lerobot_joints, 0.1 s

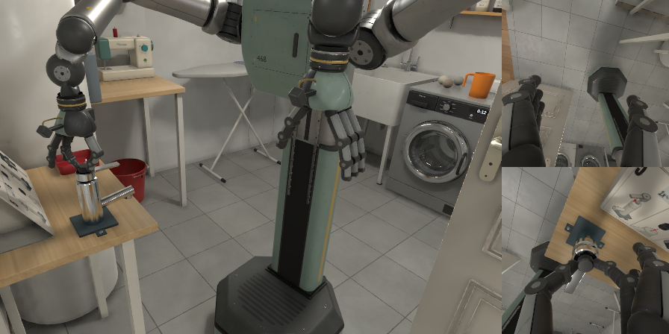R joints 111 23 -131 81 -61 24 -148, 620 -206 176, 0 0 -100, 43 -90 0, 21, tips 0 -20 144, 23 78 145, 0 18 146, -23 78 145. L joints 153 55 -141 124 -77 29 -123, 422 332 332, 0 0 -100, 0 -100 0, 126, tips 0 76 145, 23 -74 147, 0 -74 147, -23 -74 147. Torso joints 779. Base. Camera 913 622 573, -67 -60 -44, -68 73 5
{"right_j1.pos": 111.2, "right_j2.pos": 22.8, "right_j3.pos": -131.1, "right_j4.pos": 80.7, "right_j5.pos": -60.6, "right_j6.pos": 24.0, "right_j7.pos": -148.2, "right_grip.pos": 17, "right_thumb_x.pos": 0.0, "right_thumb_y.pos": -20.1, "right_thumb_z.pos": 144.1, "right_index_x.pos": 23.0, "right_index_y.pos": 77.6, "right_index_z.pos": 144.7, "right_middle_x.pos": 0.0, "right_middle_y.pos": 18.4, "right_middle_z.pos": 146.3, "right_ring_x.pos": -23.0, "right_ring_y.pos": 78.3, "right_ring_z.pos": 144.5, "left_j1.pos": 153.0, "left_j2.pos": 55.2, "left_j3.pos": -140.8, "left_j4.pos": 124.4, "left_j5.pos": -77.1, "left_j6.pos": 28.7, "left_j7.pos": -122.8, "left_grip.pos": 100, "left_thumb_x.pos": 0.0, "left_thumb_y.pos": 75.7, "left_thumb_z.pos": 144.9, "left_index_x.pos": 23.0, "left_index_y.pos": -74.1, "left_index_z.pos": 146.5, "left_middle_x.pos": 0.0, "left_middle_y.pos": -74.1, "left_middle_z.pos": 146.5, "left_ring_x.pos": -23.0, "left_ring_y.pos": -74.1, "left_ring_z.pos": 146.5, "t1.pos": 779.2, "forward.pos": 0.0, "left.pos": 0.0, "turn_left.pos": 0.0}

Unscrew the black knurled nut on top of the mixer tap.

{"right_j1.pos": 110.0, "right_j2.pos": 23.7, "right_j3.pos": -128.5, "right_j4.pos": 80.2, "right_j5.pos": -63.1, "right_j6.pos": 22.8, "right_j7.pos": -136.9, "right_grip.pos": 17, "right_thumb_x.pos": 0.0, "right_thumb_y.pos": -20.7, "right_thumb_z.pos": 144.1, "right_index_x.pos": 23.0, "right_index_y.pos": 78.1, "right_index_z.pos": 144.5, "right_middle_x.pos": 0.0, "right_middle_y.pos": 17.6, "right_middle_z.pos": 146.1, "right_ring_x.pos": -23.0, "right_ring_y.pos": 77.9, "right_ring_z.pos": 144.7, "left_j1.pos": 153.0, "left_j2.pos": 55.1, "left_j3.pos": -140.8, "left_j4.pos": 124.3, "left_j5.pos": -77.1, "left_j6.pos": 28.7, "left_j7.pos": -122.8, "left_grip.pos": 100, "left_thumb_x.pos": 0.0, "left_thumb_y.pos": 75.8, "left_thumb_z.pos": 144.9, "left_index_x.pos": 23.0, "left_index_y.pos": -74.1, "left_index_z.pos": 146.5, "left_middle_x.pos": 0.0, "left_middle_y.pos": -74.1, "left_middle_z.pos": 146.5, "left_ring_x.pos": -23.0, "left_ring_y.pos": -74.1, "left_ring_z.pos": 146.5, "t1.pos": 779.3, "forward.pos": -0.1, "left.pos": 0.0, "turn_left.pos": 0.0}
